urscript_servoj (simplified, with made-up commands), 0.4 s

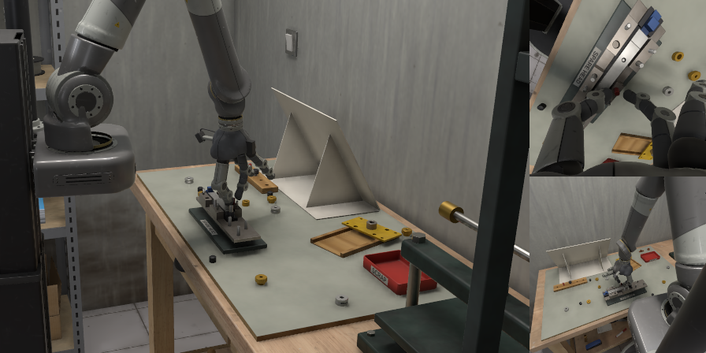R joints -11 22 7 137 -6 19 -28, 418 125 101, 6 6 -100, 74 67 9, 18, tips 0 -21 175, 30 121 160, 0 20 178, -30 124 157. Torso joints 881. Base. Camera 54 -1498 707, 25 91 -32, 97 -25 3
servoj([-0.1946, 0.3865, 0.1193, 2.3983, -0.1018, 0.3234, -0.4955])
rq_move(225)
set_thumb([0.000, -0.021, 0.175])
set_index([0.030, 0.121, 0.160])
set_middle([0.000, 0.020, 0.178])
set_ring([-0.030, 0.124, 0.157])
set_torso([0.881])
set_base([0.000, 0.000, 0.0000])

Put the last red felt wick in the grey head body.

servoj([-0.1852, 0.3250, 0.1322, 2.3963, -0.1105, 0.3965, -0.5187])
set_thumb([0.000, -0.022, 0.175])
set_index([0.030, 0.125, 0.156])
set_middle([0.000, 0.019, 0.178])
set_ring([-0.030, 0.125, 0.157])
